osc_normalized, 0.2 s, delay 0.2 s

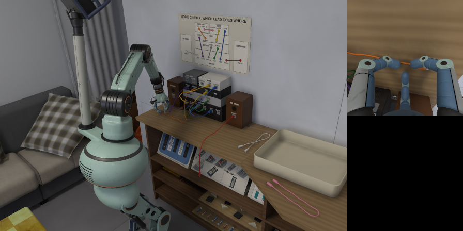R 509 267 19, 6 -13 -99, 43 90 -9, 24, tips 0 -19 133, 18 10 132, -17 10 132. Base. Camera -715 -1109 923, 61 65 -45, 70 -71 -7

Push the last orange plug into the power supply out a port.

[0.001, 0.008, 0.042, 0.057, -0.014, -0.283, 0.68, 0.000, 0.000, 0.000, 0.000, 0.000, 0.000, 0.000, 0.000, 0.000, 0.000, 0.000, 0.000]
